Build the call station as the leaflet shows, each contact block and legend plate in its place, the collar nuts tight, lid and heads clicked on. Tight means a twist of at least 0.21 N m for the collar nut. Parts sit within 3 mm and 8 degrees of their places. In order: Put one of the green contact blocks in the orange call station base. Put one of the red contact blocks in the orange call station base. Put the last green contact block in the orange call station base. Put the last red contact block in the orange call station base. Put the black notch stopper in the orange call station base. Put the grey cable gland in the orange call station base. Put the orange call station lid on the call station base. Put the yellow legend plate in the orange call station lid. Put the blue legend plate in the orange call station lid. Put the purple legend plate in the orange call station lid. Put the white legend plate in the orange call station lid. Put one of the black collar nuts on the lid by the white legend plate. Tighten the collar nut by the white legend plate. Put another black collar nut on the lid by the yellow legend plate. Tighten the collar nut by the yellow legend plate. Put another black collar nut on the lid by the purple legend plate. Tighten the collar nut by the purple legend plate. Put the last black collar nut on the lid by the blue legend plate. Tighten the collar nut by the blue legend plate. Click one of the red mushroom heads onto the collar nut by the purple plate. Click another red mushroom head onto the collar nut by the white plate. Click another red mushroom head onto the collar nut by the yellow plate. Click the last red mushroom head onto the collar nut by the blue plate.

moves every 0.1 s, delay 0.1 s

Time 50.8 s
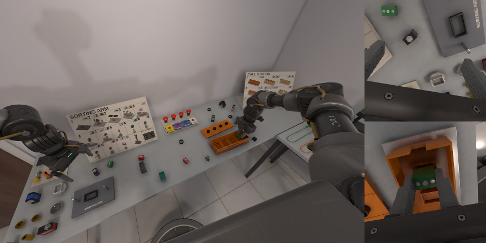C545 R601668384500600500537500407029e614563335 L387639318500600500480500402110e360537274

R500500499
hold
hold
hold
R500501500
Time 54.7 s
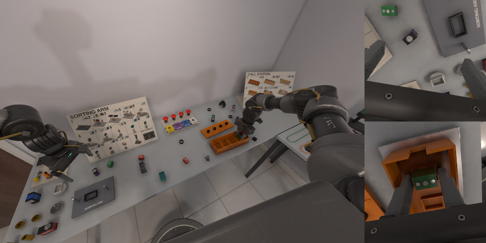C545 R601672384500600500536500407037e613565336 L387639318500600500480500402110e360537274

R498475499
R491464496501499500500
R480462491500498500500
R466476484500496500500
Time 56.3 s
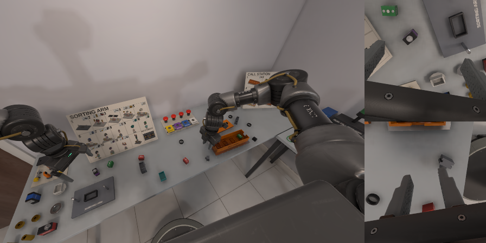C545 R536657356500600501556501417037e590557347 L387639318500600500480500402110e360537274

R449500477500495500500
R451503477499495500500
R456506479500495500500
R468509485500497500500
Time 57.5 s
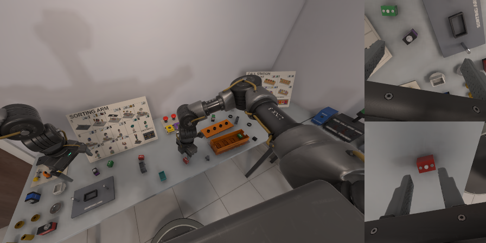C545 R508663343500600500565500424043e560564351 L388639318500600500480500402110e360537274

R500527500500499500500
R501524499
R501517499
R500508500
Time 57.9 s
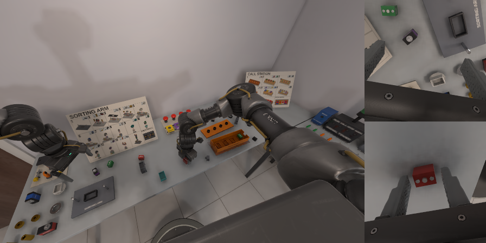C545 R508673343500600500566500425045e559571350 L387639318500600500480500402110e360537274

hold
R500500500
hold
R500500500500500500460
R500500500500500500460
R500500500500500500460
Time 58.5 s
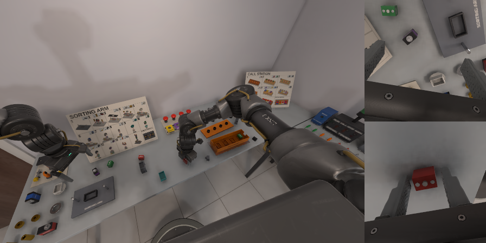C545 R508675343500600500566500425044e559573350 L387639318500600500480500402110e360537274

R500500499500500500463
hold
hold
R500498500
R500488500
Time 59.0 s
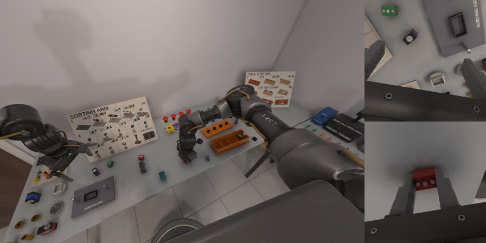C545 R508675343500600500566500424029e559573350 L387639318500600500480500402110e360537274

R501476500
R502463501
R506456503
R519459509499502500500e523468502
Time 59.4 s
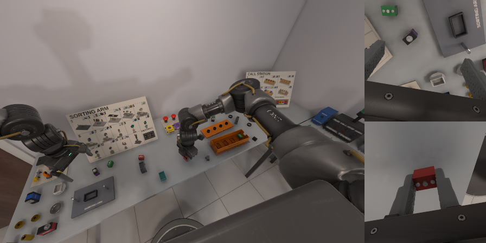C545 R508664343499600501566501424029e560567351 L387639318500600500480500402110e360537274

R534471515499505500500e537474500
R544486521500506500500e545485497
R549496522500506500500e548494494
R550498524500506500500e548495491
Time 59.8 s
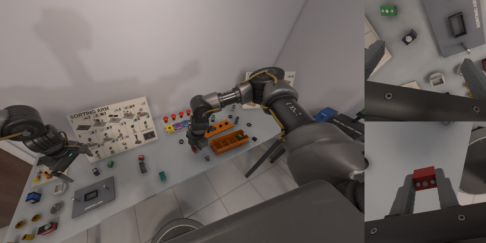C545 R523654350499600500561500420029e574557351 L387639318500600500480500402110e360537274

R550500523500506500500e546497489
R550501523500506499500e541497489
R550500523500506499500
R550500524500506500500
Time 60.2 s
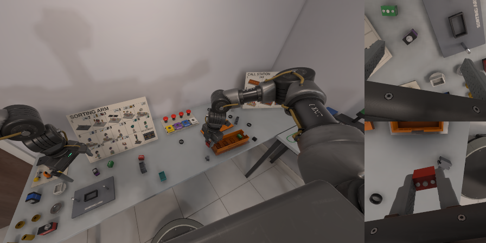C545 R544654359500600500553500415029e593555346 L387639318500600500480500402110e360537274

R550500524500507500500
R550500523500507500500
R549500523501506500500
R550500523501506499500e523497488
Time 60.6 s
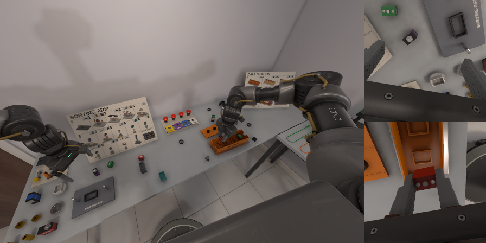C545 R565654368499600499545500411029e607555340 L387639318500600500480500402110e360537274

R549501523500506499500e517498491
R544509521500506500500e512503494
R538519517500505500500
R523527510
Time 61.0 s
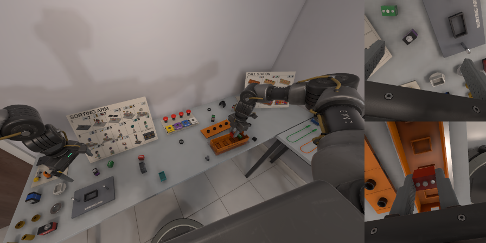C545 R584656377499600499538500407029e615555335 L387639318500600500480500402110e360537274

R509530504
R500526500
R499519500
R499510500
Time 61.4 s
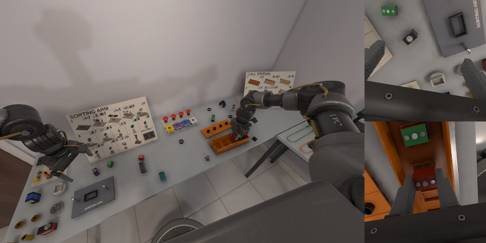C545 R588667379500600500536500407029e614561336 L387639318500600500480500402110e360537274

hold
hold
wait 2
R500501499500501500500
hold
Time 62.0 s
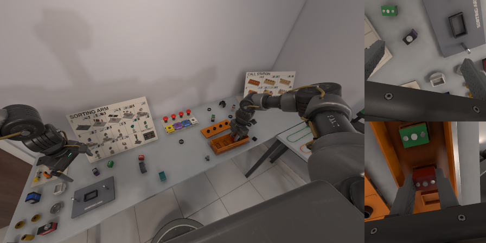C545 R588669379500600500536500407029e613563336 L387639318500600500480500402110e360537274

R500502500
R500502500
R500504500
R500504500
